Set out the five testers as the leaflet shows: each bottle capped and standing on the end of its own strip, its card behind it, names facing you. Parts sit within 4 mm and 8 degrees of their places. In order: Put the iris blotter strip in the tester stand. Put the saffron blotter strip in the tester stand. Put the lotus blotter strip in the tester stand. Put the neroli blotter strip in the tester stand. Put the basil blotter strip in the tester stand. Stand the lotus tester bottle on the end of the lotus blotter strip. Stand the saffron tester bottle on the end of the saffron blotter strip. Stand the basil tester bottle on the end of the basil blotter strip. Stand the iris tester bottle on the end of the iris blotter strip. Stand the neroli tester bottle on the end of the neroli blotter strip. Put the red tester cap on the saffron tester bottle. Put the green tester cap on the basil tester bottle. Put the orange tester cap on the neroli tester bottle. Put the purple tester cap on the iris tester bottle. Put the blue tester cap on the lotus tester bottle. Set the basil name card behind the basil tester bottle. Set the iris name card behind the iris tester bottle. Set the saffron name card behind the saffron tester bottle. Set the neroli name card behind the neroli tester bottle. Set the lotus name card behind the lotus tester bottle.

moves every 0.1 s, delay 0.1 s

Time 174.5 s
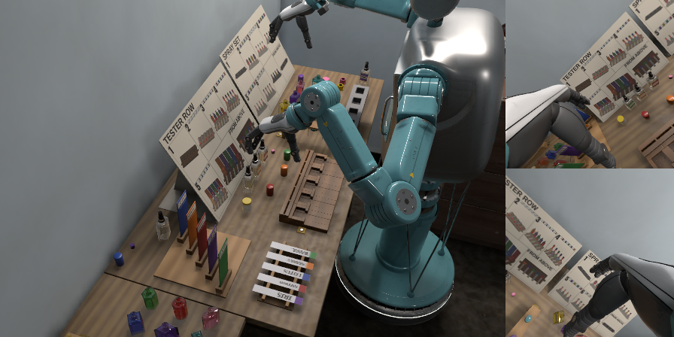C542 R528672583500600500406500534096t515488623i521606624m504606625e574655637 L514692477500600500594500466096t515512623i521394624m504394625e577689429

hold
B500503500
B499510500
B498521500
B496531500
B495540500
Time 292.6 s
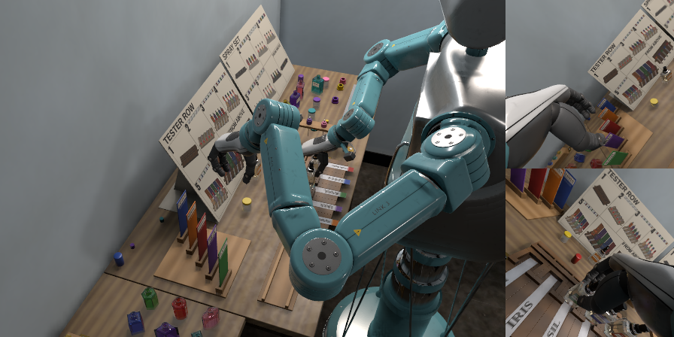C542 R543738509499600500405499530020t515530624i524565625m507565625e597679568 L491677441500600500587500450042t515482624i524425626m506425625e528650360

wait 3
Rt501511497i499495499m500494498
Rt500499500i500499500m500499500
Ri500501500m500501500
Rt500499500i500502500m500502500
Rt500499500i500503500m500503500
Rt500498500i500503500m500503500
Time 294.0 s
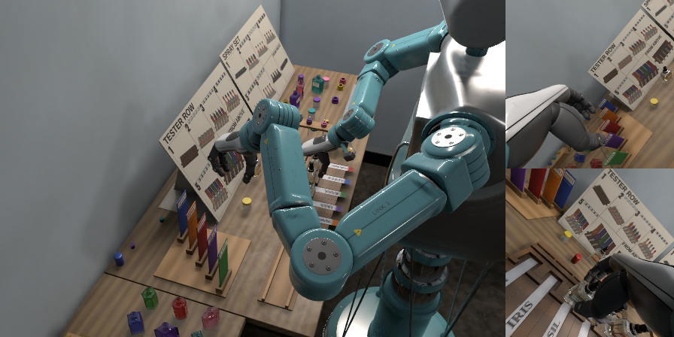C542 R543738509499600500405499530042t515518625i524575626m507575626e597679568 L491677441500600500587500450042t515482624i524425626m506425625e528650360

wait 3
R500491500
R500477500e494490504
R500466500500501500500e491487505
R500461500500502500500e490487503
R503463508500506500500e495488505
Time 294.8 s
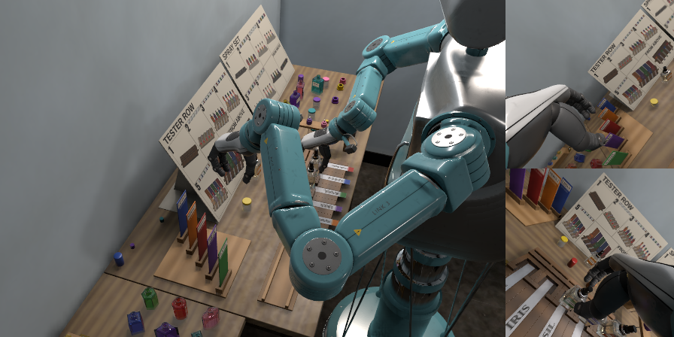C542 R543730509498600500405499531042t515518625i524575626m507576626e595675569 L491677441500600500587500450042t515482624i524425626m506425625e528650360

R510467522500513500500e504488511
R517478536500517499500e518489517
R521491545501516499500e531488523
R523500550501516500500e539486525
R522502551500516500500
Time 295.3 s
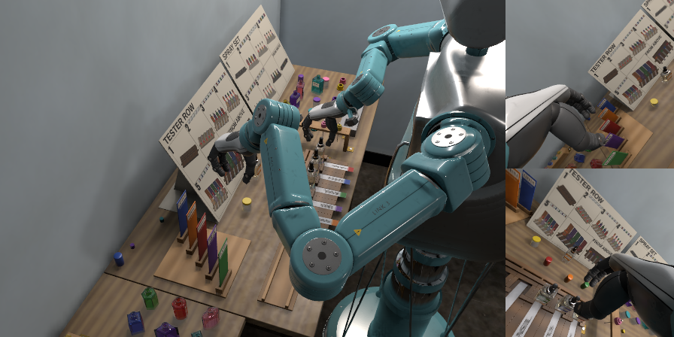C542 R549716522499600500414499550042t515518625i524575626m507576626e601669577 L491677441500600500587500450042t515482624i524425626m506425625e528650360

R522501550500516500500
R522500550500515499500 L500500500
R522500551500515500500
R522501551500516500500
R523501551501516500500
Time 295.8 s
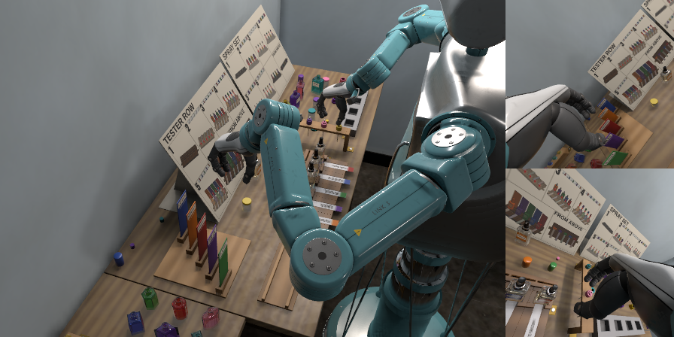C542 R562716552499600500434499575042t515518625i524575626m507576626e629656589 L492677441500600500587500450042t515482624i524425626m506425625e528650360

R523500552501515500500
R523500552500515500500
R524499552500516500500
R524500552500516499500
R523501552500515499500
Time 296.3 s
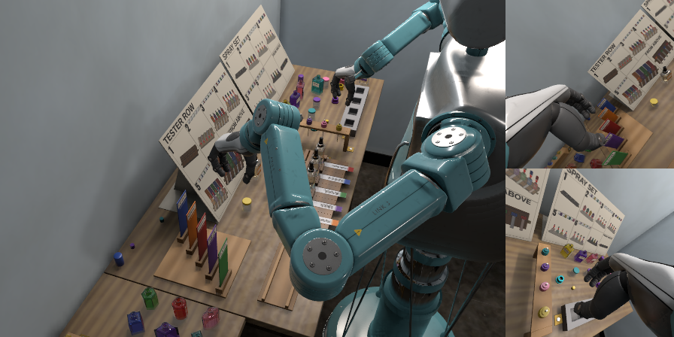C542 R574716580499600501458499591042t515518625i524575626m507576626e647641590 L492677441500600500587500450042t515482624i524425626m506425625e528650360

R521501552500515500500
R520500551500516500500
R521499551501516500500
R522499552501515500500
R523500552500515500500
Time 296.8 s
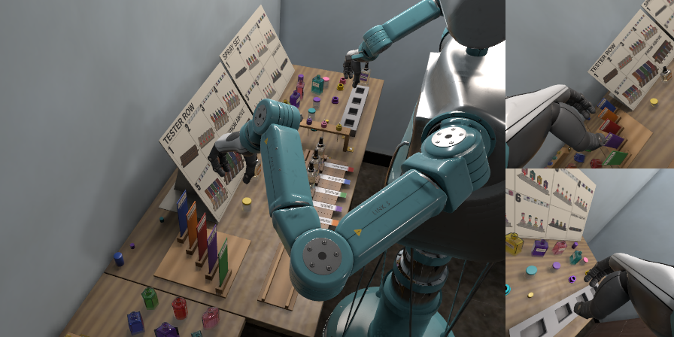C542 R585716607500600501485499599042t515518625i524575626m507576626e654633588 L491677441500600500587500450042t515482624i524425626m506425625e528650360

R524500551500516500500
R523500551500516500500
R523500551501515500500
R523501550501515500500
R524502550500515500500
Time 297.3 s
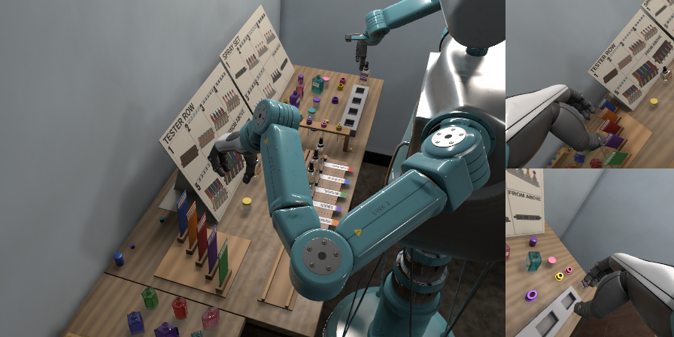C542 R596716632500600500511500599042t515518625i524575626m507576626e654632588 L492677441500600500587500450042t515482624i524425626m506425625e528650360

R523505550500516500500
R522510548501517499500
R517518537501516499500
R509527521501512500500e476520504
R503525508501507500500e482515502
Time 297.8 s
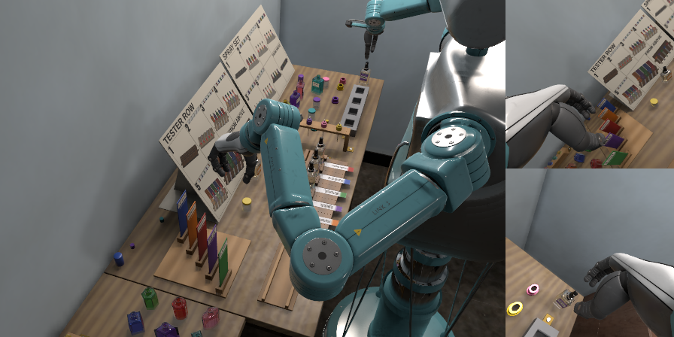C542 R607721657500600499540501592042t515518625i524575626m507576626e646641590 L492677441500600500587500450042t515482624i524425626m506425625e528650360

R500512502
R501504499501501499500
hold
R499500499
hold
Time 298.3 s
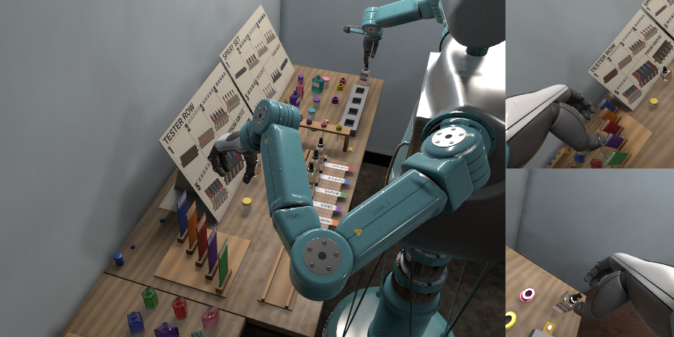C542 R608727659500600501546499589042t515518625i524575626m507576626e642645590 L492677441500600500587500450042t515482624i524425626m506425625e528650360

hold
hold
R500512499
R499525499499500500500
R498531500
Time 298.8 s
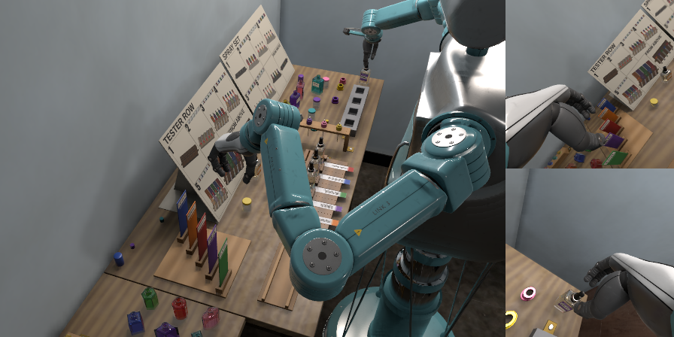C542 R608733658500600500546500589042t515518625i524575626m507576626e640647590 L492677441500600500587500450042t515482624i524425626m506425625e528650360

R499529501
R500523500
R500515499
R500507499
hold
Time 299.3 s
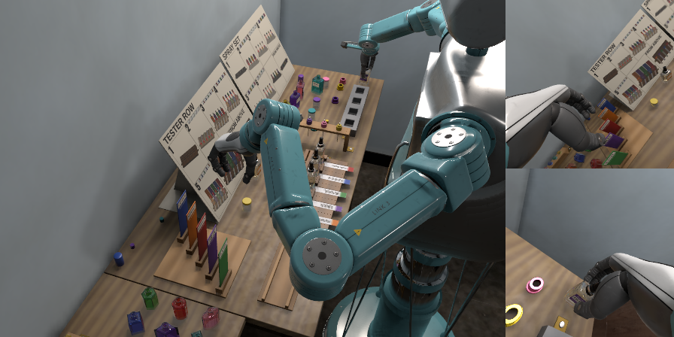C542 R608743658500600500546500589042t515518625i524575626m507576626e635654589 L492677441500600500587500450042t515482624i524425626m506425625e528650360

R500500500
hold
Rt500505500i500497500m500496500
Rt500507500i500494500m500494500
Rm500494500
Rt500506500i500494500m500494500
Rt500505500i500494500m500494500
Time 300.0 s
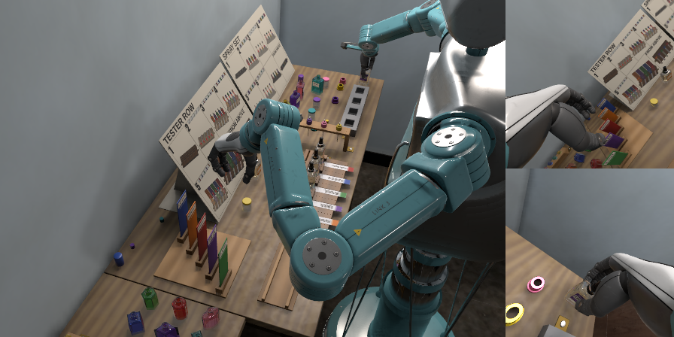C542 R607743658500600500546500589030t515524625i524570626m507570626e635654589 L492677441500600500587500450042t515482624i524425626m506425625e528650360

Rt500505500i500494500m500494500
Rt500505500i500494500m500494500
Rt500505498i500497499m500497498
Rt501514496i499495498m499494497
Rt502522493i498491497m499491496
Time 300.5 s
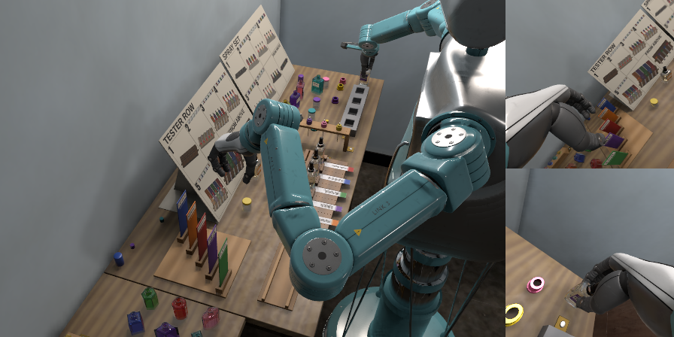C542 R608743658500600500546500589022t515527625i524565626m507565626e635654589 L492677441500600500587500450042t515482624i524425626m506425625e528650360

Rt502522493i498490497m499491496
R500500500t502522493i499489497m500489496
hold
Rt502521493
hold
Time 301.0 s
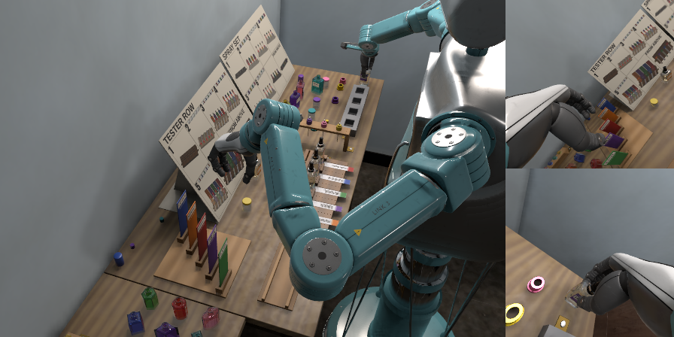C542 R607743658500600500546500589020t515529624i524564626m507565626e635654589 L492677441500600500587500450042t515482624i524425626m506425625e528650360

R500497500
R500483500
R501467500
R500453499
R499447497
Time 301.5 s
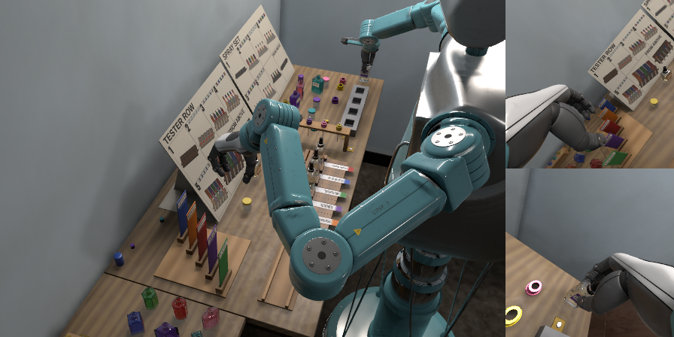C542 R608734658500600500546500589020t515529624i524564626m507565626e641646590 L491677441500600500587500450042t515482624i524425626m506425625e528650360

R496446493
R494450486
R489458475500498500500
R484467465500497500500
R480480456499497500500
